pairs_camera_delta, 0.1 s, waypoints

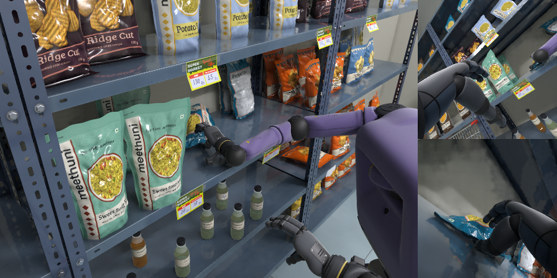R -29 -4 1281, -44 16 88, -29 -96 3, 40, tips 17 13 105, 26 68 106, 7 68 106. L 170 240 776, -63 22 74, 42 90 10, 83, tips 17 11 104, 26 -92 107, 7 -92 107. Camera 1547, -1 -89 -46

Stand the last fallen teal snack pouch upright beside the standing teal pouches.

R: position x=-2 y=+1 z=+3 grip=-10 thumb thumb_x=+0 thumb_y=+5 thumb_z=+0 index index_x=+0 index_y=-5 index_z=+0 middle middle_x=+0 middle_y=-5 middle_z=+0 | L: position x=+0 y=+0 z=+0 rotation rx=+0.0 ry=+0.5 rz=+0.3
